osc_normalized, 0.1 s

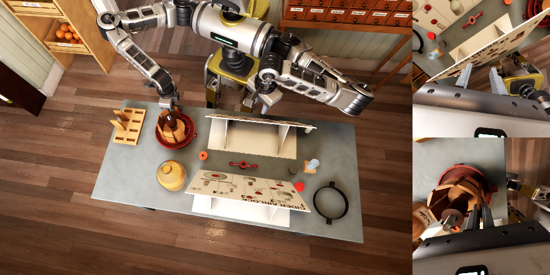R 361 -129 999, 0 0 -100, -93 -36 0, 8. L 280 235 1182, 0 1 -100, -38 -93 -1, 40. Base. Camera 716 323 1922, -30 -24 -92, -50 86 -7

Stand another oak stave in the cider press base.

[0.003, -0.001, -0.010, 0.000, 0.000, 0.000, 1.00, 0.000, 0.000, 0.000, 0.000, 0.000, 0.000, 0.28, 0.000, 0.000, 0.000]
